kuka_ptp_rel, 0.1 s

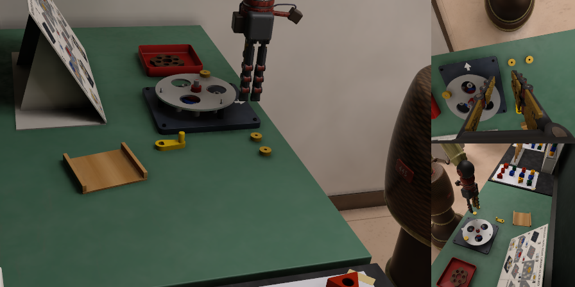R joints 19 10 36 95 -1 39 -9, 528 -173 116, 0 -1 -100, 16 99 -1, 40. Torso joints 255. Camera 1029 952 693, -31 -80 -51, -95 31 9

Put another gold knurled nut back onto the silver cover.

PTP_REL {A1 -2.13, A2 -1.09, A3 0.41, A4 1.31, A5 0.09, A6 -0.77, A7 -7.98}
